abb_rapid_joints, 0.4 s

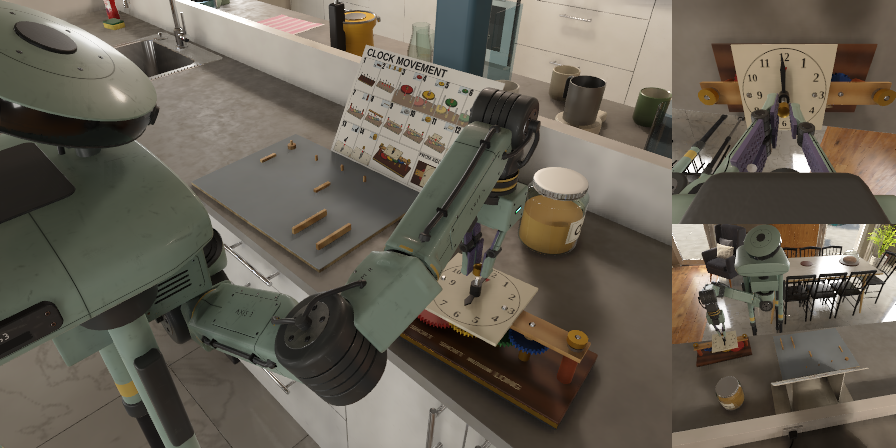R joints 92 112 -66 94 116 -111 4, 579 -294 173, 0 0 -100, 13 -99 0, 13. Torso joints 619. Base. Camera 25 -621 719, 51 62 -60, 75 -66 -5
MoveAbsJ [91.8,112.2,-65.8,93.5,115.6,-110.8,4.1], vmax, fine, tool0;
g_MoveTo 13.3;
Set_torso [619.2];
Set_base [0.0,0.0,0.0];

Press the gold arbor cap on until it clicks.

MoveAbsJ [92.0,112.2,-66.6,94.4,115.5,-109.5,4.1], vmax, fine, tool0;
g_MoveTo 7.4;
